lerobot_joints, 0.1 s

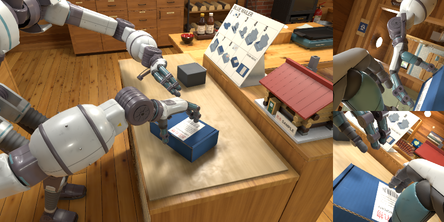R joints 54 61 -26 115 68 -46 -3, 713 -269 865, 24 19 -95, 76 58 31, 110, tips 21 -7 154, 29 123 154, 6 123 155. L joints 88 40 -76 112 -9 -1 39, 700 -134 934, 62 -62 -48, 19 71 -68, 40, tips 21 -27 154, 30 -88 155, 5 -88 154. Torso joints 383. Base. Camera 675 -920 1388, -1 82 -57, 100 0 -1
{"right_j1.pos": 54.4, "right_j2.pos": 60.6, "right_j3.pos": -26.2, "right_j4.pos": 115.3, "right_j5.pos": 67.8, "right_j6.pos": -46.3, "right_j7.pos": -2.6, "right_grip.pos": 92, "right_thumb_x.pos": 21.3, "right_thumb_y.pos": -7.1, "right_thumb_z.pos": 153.6, "right_index_x.pos": 29.3, "right_index_y.pos": 123.2, "right_index_z.pos": 154.5, "right_middle_x.pos": 6.2, "right_middle_y.pos": 122.8, "right_middle_z.pos": 154.9, "left_j1.pos": 87.8, "left_j2.pos": 40.1, "left_j3.pos": -76.1, "left_j4.pos": 112.4, "left_j5.pos": -8.9, "left_j6.pos": -1.2, "left_j7.pos": 38.7, "left_grip.pos": 34, "left_thumb_x.pos": 21.3, "left_thumb_y.pos": -27.4, "left_thumb_z.pos": 153.8, "left_index_x.pos": 30.0, "left_index_y.pos": -88.0, "left_index_z.pos": 154.6, "left_middle_x.pos": 5.4, "left_middle_y.pos": -88.1, "left_middle_z.pos": 154.5, "t1.pos": 382.7, "forward.pos": 0.0, "left.pos": 0.0, "turn_left.pos": 0.0}

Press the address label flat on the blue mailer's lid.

{"right_j1.pos": 54.5, "right_j2.pos": 60.7, "right_j3.pos": -26.2, "right_j4.pos": 115.3, "right_j5.pos": 67.9, "right_j6.pos": -46.4, "right_j7.pos": -2.7, "right_grip.pos": 92, "right_thumb_x.pos": 21.4, "right_thumb_y.pos": -6.2, "right_thumb_z.pos": 153.6, "right_index_x.pos": 29.6, "right_index_y.pos": 123.2, "right_index_z.pos": 154.8, "right_middle_x.pos": 5.7, "right_middle_y.pos": 123.6, "right_middle_z.pos": 155.0, "left_j1.pos": 87.8, "left_j2.pos": 40.1, "left_j3.pos": -76.1, "left_j4.pos": 112.4, "left_j5.pos": -8.9, "left_j6.pos": -1.2, "left_j7.pos": 38.7, "left_grip.pos": 34, "left_thumb_x.pos": 21.5, "left_thumb_y.pos": -27.4, "left_thumb_z.pos": 153.7, "left_index_x.pos": 30.0, "left_index_y.pos": -88.8, "left_index_z.pos": 154.4, "left_middle_x.pos": 5.5, "left_middle_y.pos": -87.6, "left_middle_z.pos": 154.3, "t1.pos": 382.7, "forward.pos": 0.0, "left.pos": -0.1, "turn_left.pos": 0.0}
